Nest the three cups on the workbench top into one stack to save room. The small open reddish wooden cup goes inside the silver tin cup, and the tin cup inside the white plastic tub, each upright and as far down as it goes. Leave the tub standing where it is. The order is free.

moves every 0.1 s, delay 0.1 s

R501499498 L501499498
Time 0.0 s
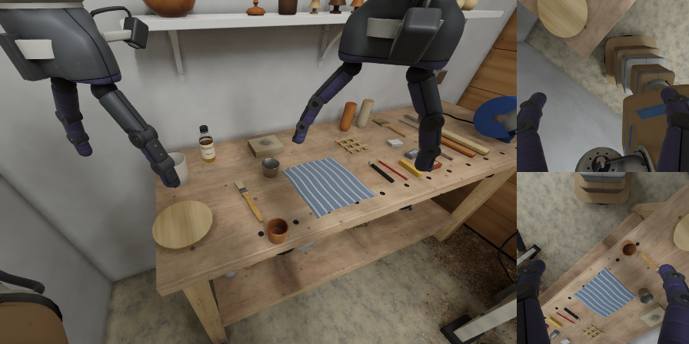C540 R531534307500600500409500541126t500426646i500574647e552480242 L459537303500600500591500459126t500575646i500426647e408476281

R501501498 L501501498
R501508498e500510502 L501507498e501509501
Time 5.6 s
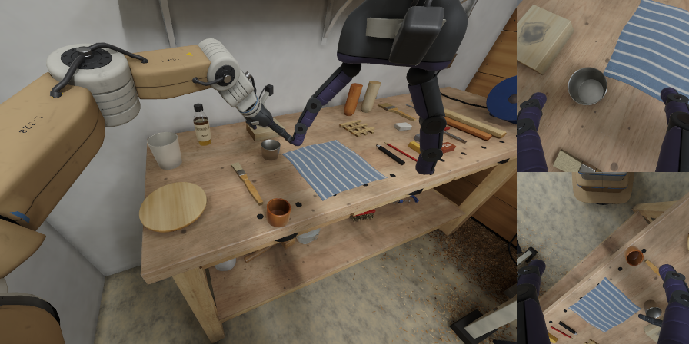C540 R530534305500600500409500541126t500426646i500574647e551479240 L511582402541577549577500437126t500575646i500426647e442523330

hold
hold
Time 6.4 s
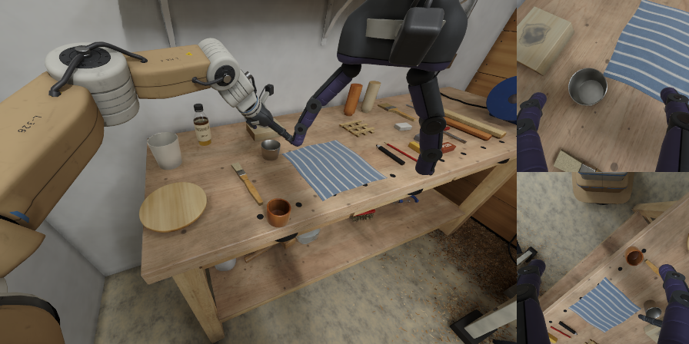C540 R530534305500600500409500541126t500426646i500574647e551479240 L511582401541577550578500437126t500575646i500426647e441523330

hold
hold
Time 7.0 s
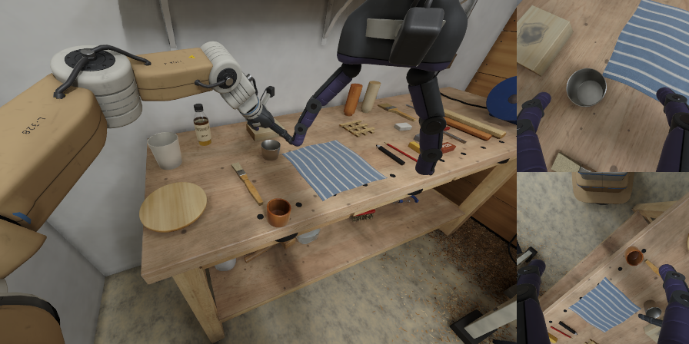C540 R530534305500600500409500541126t500426646i500574647e551479240 L513586403541577550578500437109t500563646i500437647e443525330

L506514503t500493500i500511500
L506514503501500500500t500494500i500511500
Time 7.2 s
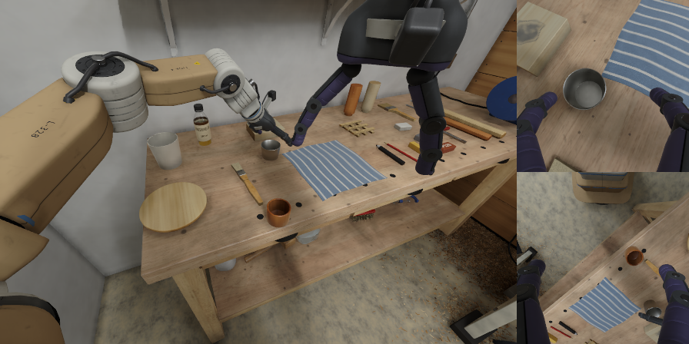C540 R530534305500600500409500541126t500426646i500574647e551479240 L514588403541577549577500437102t500560646i500441647e446527331

L506515503t500495500i500511500
L507514503t500494500i500511500
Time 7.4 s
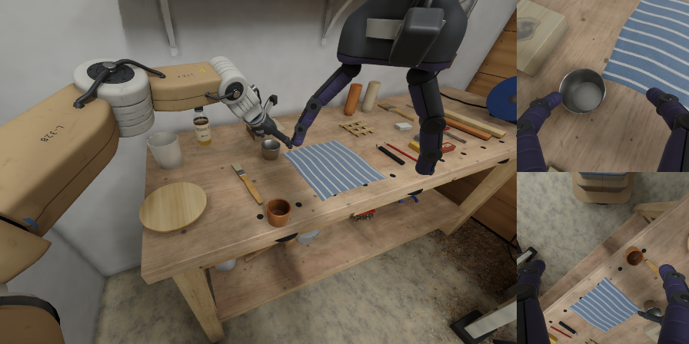C540 R530534305500600500409500541126t500426646i500574647e551479240 L515593405541577550577500437089t500556646i500450647e448529331

L506517504t500493500i500511500
L506519504t500492500i500511500
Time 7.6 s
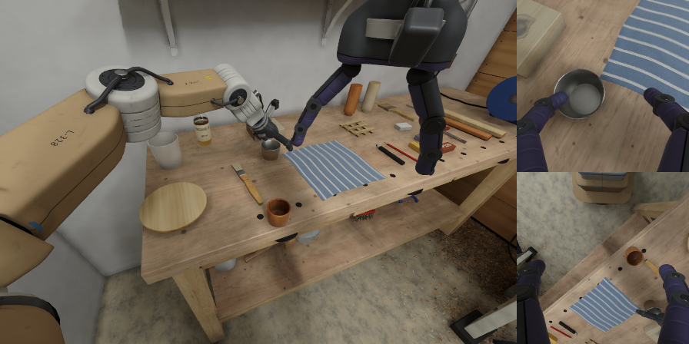C540 R530534305500600500409500541126t500426646i500574647e551479240 L516596406541577550578500437082t500553646i500455647e451532331

L504519503t500492500i500512500
L503515501t500492500i500512500
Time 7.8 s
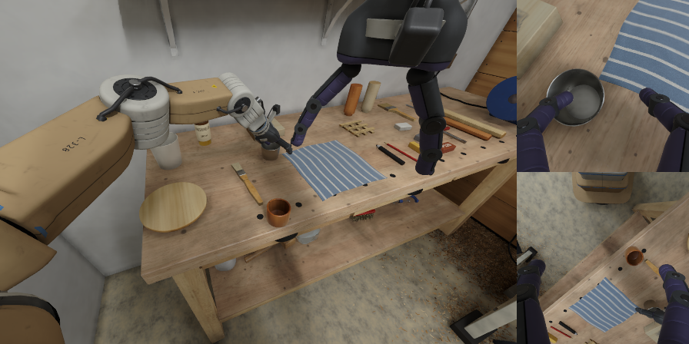C540 R530534305500600500409500541126t500426646i500574647e551479240 L517601407541577550578500437067t500547646i500463647e453535330

L502508500t500492500i500512500
Lt500492500i500512500
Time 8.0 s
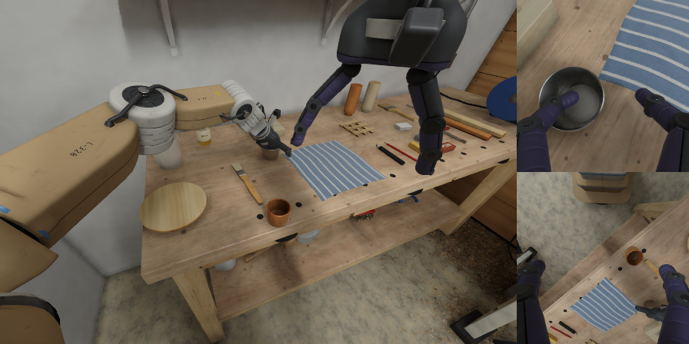C540 R530534305500600500409500541126t500426646i500574647e551479240 L518603407541577550578500437058t500543646i500468647e454537330

Lt500489500i500513500
Lt500495500i500506500
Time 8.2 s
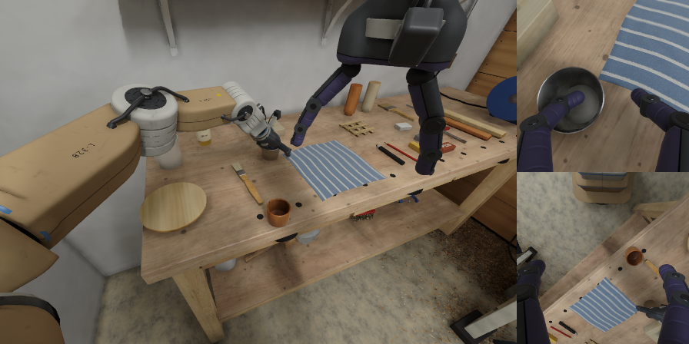C540 R530534305500600500409500541126t500426646i500574647e551479240 L518603408541577550578500437046t500538646i500475647e454537330

Lt500495500i500506500
Lt500494500i500506500
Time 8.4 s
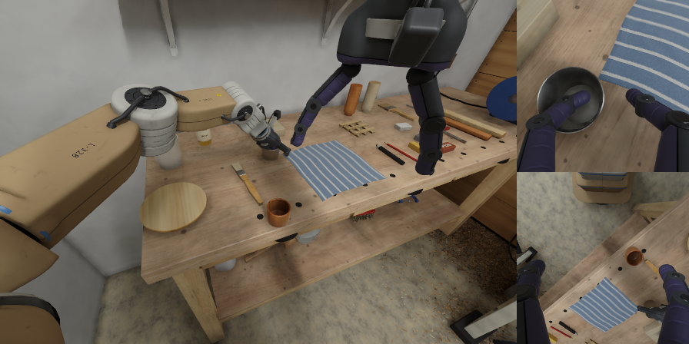C540 R530534305500600500409500541126t500426646i500574647e551479240 L518603408541576550578500437040t500535646i500478647e454537330

hold
Lt500494500i500506500
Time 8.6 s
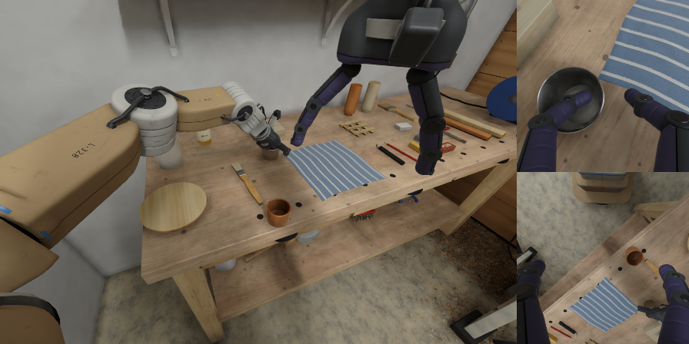C540 R530534305500600500409500541126t500426646i500574647e551479240 L518603408541576550578500437030t500529647i500483647e454537330

Lt500494500i500506500
Lt500494500i500506500
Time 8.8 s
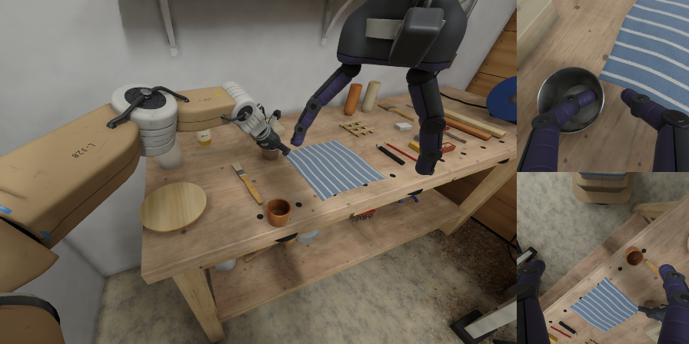C540 R530534305500600500409500541126t500426646i500574647e551479240 L518603408541576550578500437026t500527647i500485647e454537330

Lt500494500i500506500
Lt500494499i500506499
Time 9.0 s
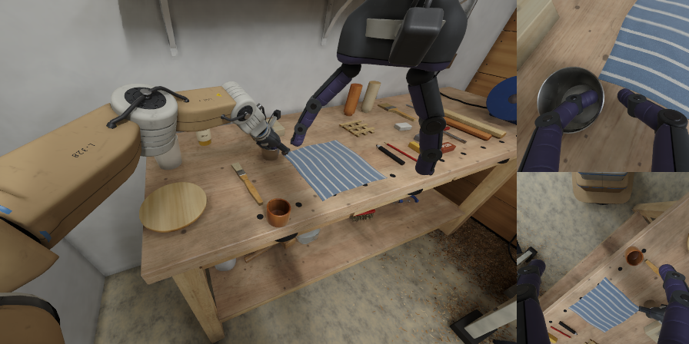C540 R530534305500600500409500541126t500426646i500574647e551479240 L518603408541576550578500437017t500522646i500489647e454537330

Lt500494499i500506499
Lt500494500i500506500
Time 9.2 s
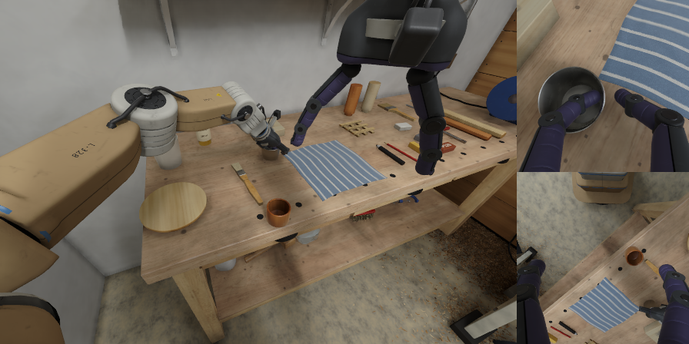C540 R530534305500600500409500541126t500426646i500574647e551479240 L518603408541576550578500437012t500520646i500491647e454537330

hold
Lt500496500i500503500
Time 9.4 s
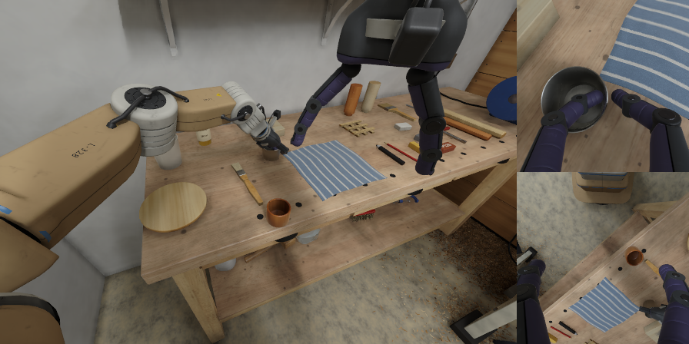C540 R530534305500600500409500541126t500426646i500574647e551479240 L518603408541576550578500437006t500516646i500494647e454537330

Lt500495500
L499497497t500495500
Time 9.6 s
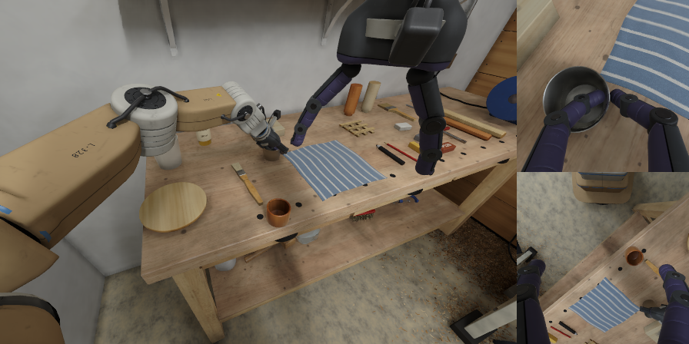C540 R530534305500600500409500541126t500426646i500574647e551479240 L518603408541576550578500437002t500514646i500495647e454537330

L496491497t500495500
L492484497t500497498i500507497
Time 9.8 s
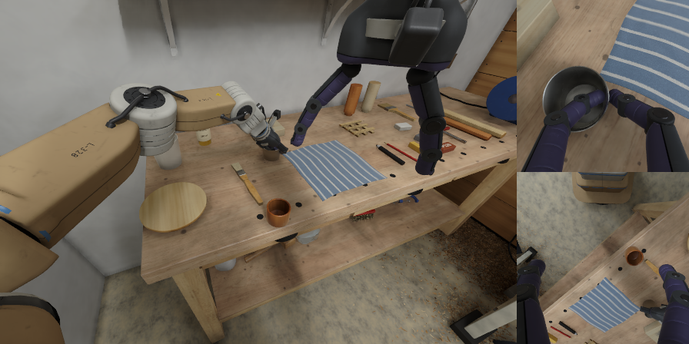C540 R530534305500600500409500541126t500426646i500574647e551479240 L517601407541576550578500437001t500512647i500494647e453536330

L489479496t500494496i500514493
L488477496t500492495i500519490
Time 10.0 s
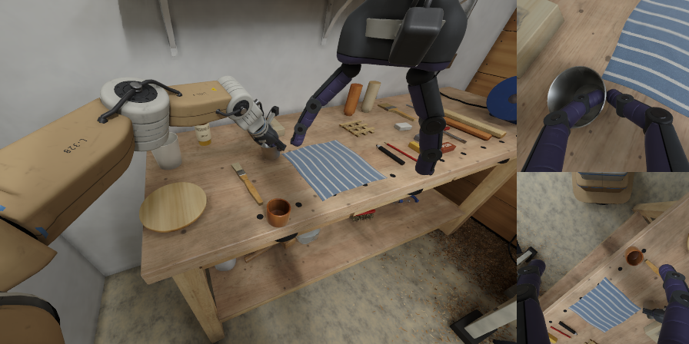C540 R530534305500600500409500541126t500426646i500574647e551479240 L514596407541576550578500437000t500512645i500497646e450533331

L490480496i500517491
L493485496t500491496
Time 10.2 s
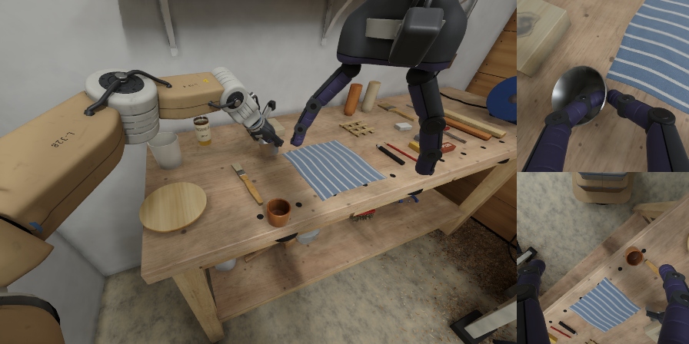C540 R530534305500600500409500541126t500426646i500574647e551479240 L512593407541576550578500437000t500512645i500497646e447530331

L497491497i500515492
hold
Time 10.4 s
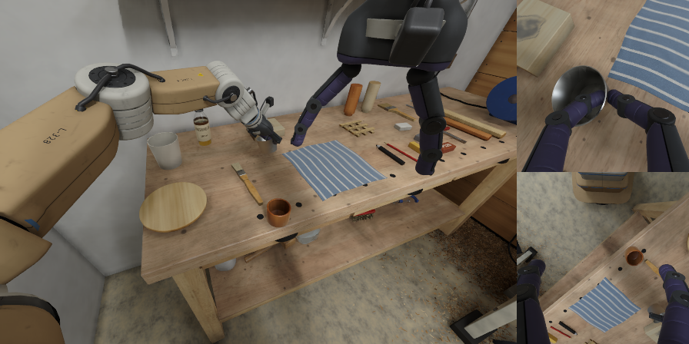C540 R530534305500600500409500541126t500426646i500574647e551479240 L512592407541576550578500437000t500512645i500497646e446529331

L500498498
hold
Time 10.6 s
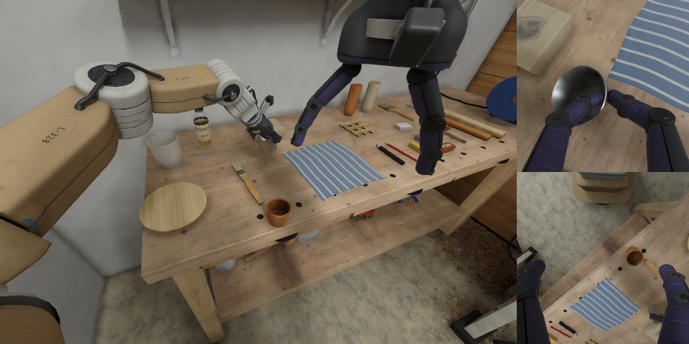C540 R530534305500600500409500541126t500426646i500574647e551479240 L512592407541577550578500437000t500512645i500497646e446529331

L498498498
L488493497500497500500
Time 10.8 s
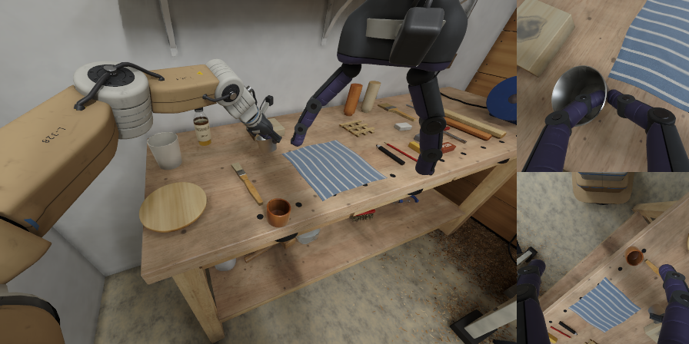C540 R530534305500600500409500541126t500426646i500574647e551479240 L511592407541577550578500437000t500512645i500497646e445529331

L475488496499494501500
L462484494499491501500
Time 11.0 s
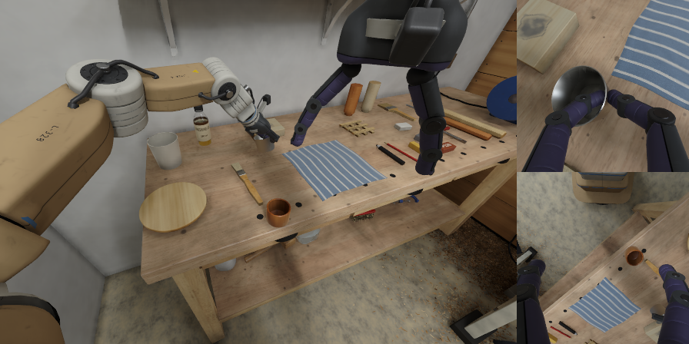C540 R530534305500600500409500541126t500426646i500574647e551479240 L504589406537577552581500442000t500512645i500497646e441527331

L455481494499489501500
L452479494499489501500
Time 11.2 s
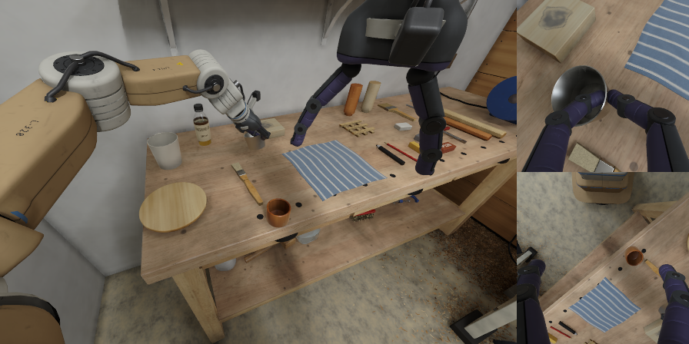C540 R530534305500600500409500541126t500426646i500574647e551479240 L496586405533577554585500447000t500512645i500497646e433524330

L452479494498489501500
L450480493498488501500
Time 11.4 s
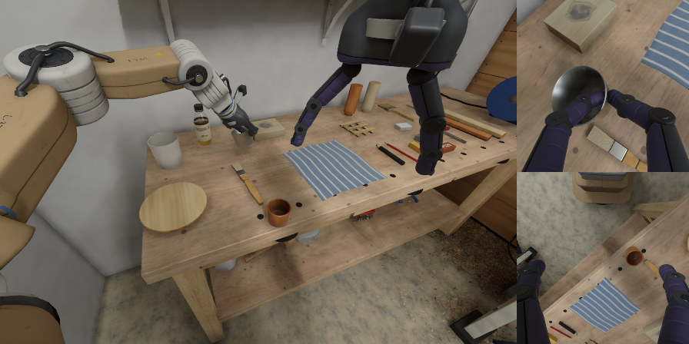C540 R531534305500600500409500541126t500426646i500574647e551479240 L486582404529578556589500454000t500512645i500497646e425522329

L450480494498488501500
L452480494498489501500e478487490
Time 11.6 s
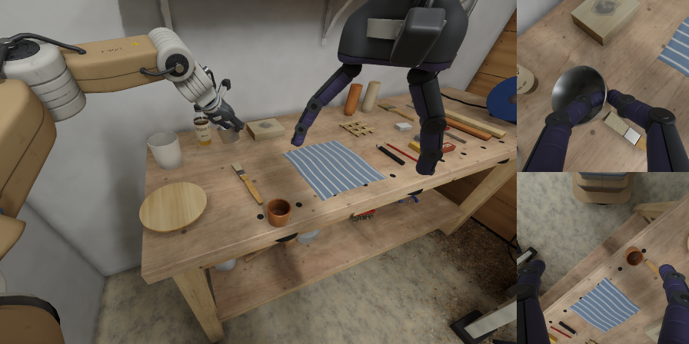C540 R531534305500600500409500541126t500426646i500574647e552479240 L475578404524578557593500462000t500512645i500497646e418520327

L451479494498488501500
L451479494498488501500
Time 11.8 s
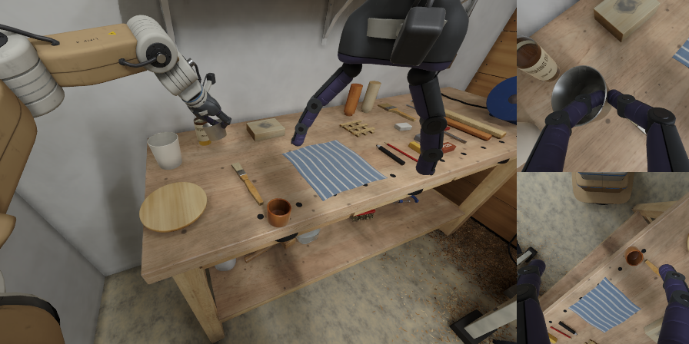C540 R531534305500600500409500541126t500426646i500574647e552479240 L461572402517579558596500472000t500512645i500497646e413517324

L453480494498489501500
L463484495498491501500
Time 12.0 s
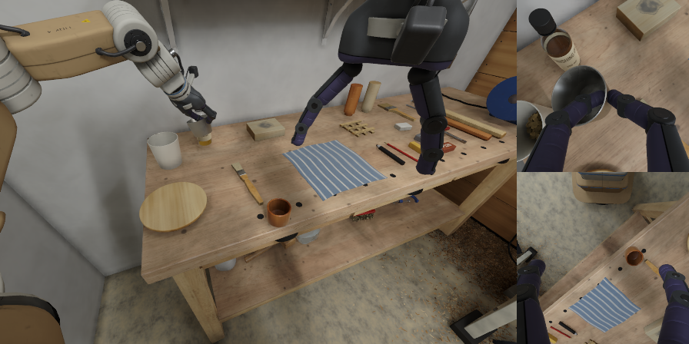C540 R531534305500600500409500541126t500426646i500574647e552479240 L452569402513580558598499479000t500512645i500497646e408515322

L475489496499493501500
L488493498499496501500
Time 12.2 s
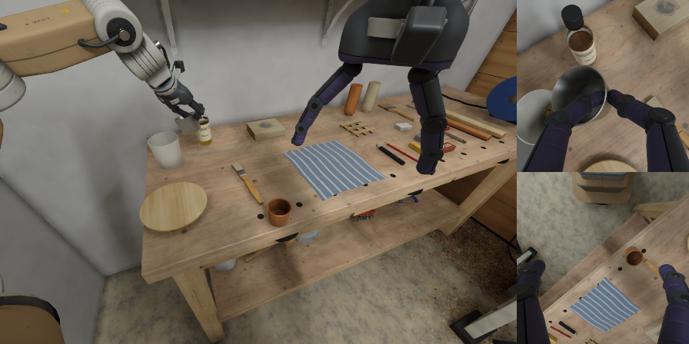C540 R531534305500600500409500541126t500426646i500574647e552479240 L448567401511581558599499483000t500512645i500497646e406515320

hold
hold
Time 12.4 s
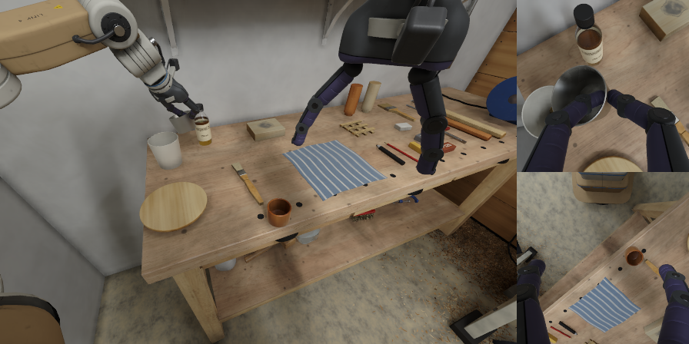C540 R531534305500600500409500541126t500426646i500574647e552479240 L447567401510581558599500484000t500512645i500497646e406514320

L500498498
L498498498
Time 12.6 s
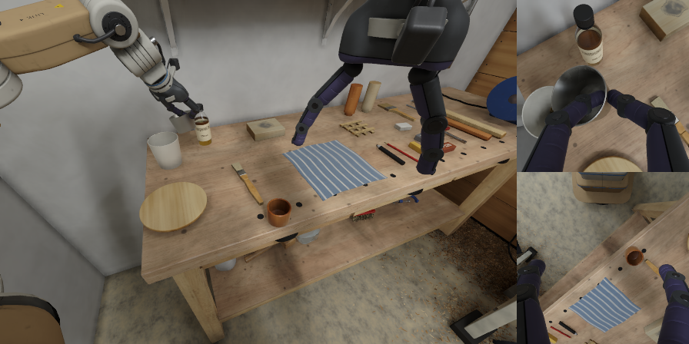C540 R531534305500600500409500541126t500426646i500574647e552479240 L447567401509581558599500484000t500512645i500497646e406514320

L487500497
L474502497
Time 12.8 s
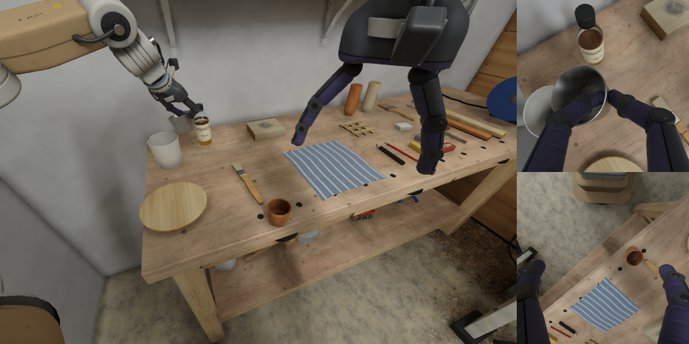C540 R531534305500600500409500541126t500426646i500574647e551479240 L443568401509581558599500484000t500512645i500497646e404515320

L465503497
L461506496
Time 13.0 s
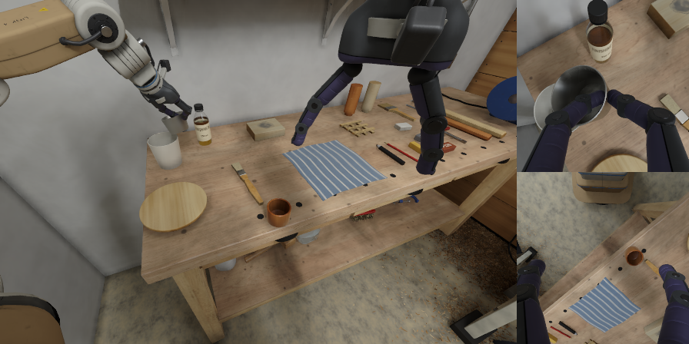C540 R531534305500600500409500541126t500426646i500574647e552479240 L435569401510581558599500484000t500512645i500497646e400517317

L468513496501500500500
L478521497
